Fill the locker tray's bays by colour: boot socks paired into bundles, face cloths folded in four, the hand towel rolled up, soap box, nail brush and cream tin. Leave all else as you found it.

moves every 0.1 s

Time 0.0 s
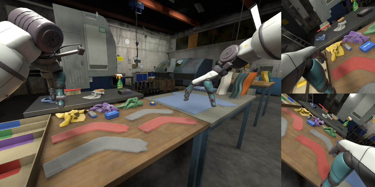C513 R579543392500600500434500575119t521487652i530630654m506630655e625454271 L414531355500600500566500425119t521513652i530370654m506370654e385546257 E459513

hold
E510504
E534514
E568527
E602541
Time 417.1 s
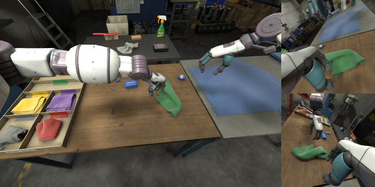C550 R596594369500600500409500542044t521526653i530590654m506590654e666545259 L524626357500600500420500440040t521473653i530412654m506412654e393547318 E494550

L530515509500519499500
L529516507500518500500e530501513
L524517505500518500500e526503510
L517517504500517499500e520506507
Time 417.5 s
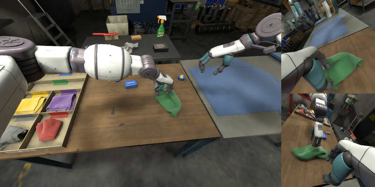C551 R596594369500600500409500542044t521526653i530590654m506590654e666545259 L535632360499600500407499463041t521473653i530412654m506412654e405547323 E494550

L508520503500512499500e512511503
L502520503500506499500e506513501
L501519502
L500520499500501500500
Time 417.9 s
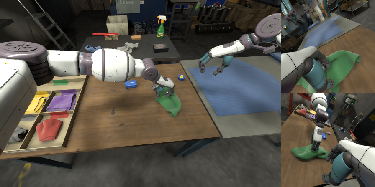C551 R596594369500600500409500542044t521526653i530590654m506590654e666545260 L538640361500600500404500474040t521473653i530412654m506412654e409552324 E494550

L501517500
L500513500
hold
L499505500t500497500i500502500m500501500
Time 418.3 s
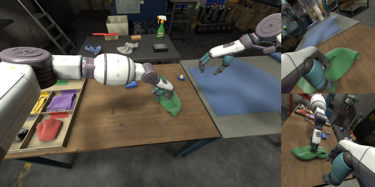C550 R596594369500600500409500542044t521526653i530590654m506590654e666545260 L538645361500600500403500474040t521473653i530412654m506412654e409556324 E494550

Lt500493499i500504499m500502499
Lt500492499i500505499
Lt500495499m500502500
Lt500499500i500502500
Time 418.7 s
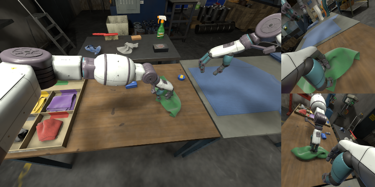C550 R596594369500600500409500542044t521526653i530590654m506590654e666545260 L538645361501600501403501474030t522466652i530416654m506414653e409556323 E494550

Lt500503501i500500501
Lm500500501
hold
L499503500m500501501
hold
hold
L498503500m500501500
hold
Lt500501500
L499504500
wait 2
L498503500
hold
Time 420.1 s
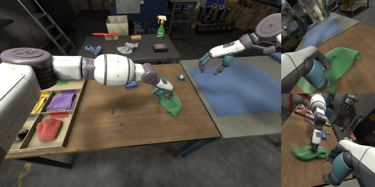C550 R596594369500600500409500542044t521526653i530590654m506590654e666545260 L538645361501600501403501474033t521469653i530416655m506415654e409556323 E494550

Li500501500
Lt500499500
Lt501492499i500505499m500502500
Lt501486497i500510498m500504499
Lt501482496i500512497m500506499
Lt502481494i500514496m500508498
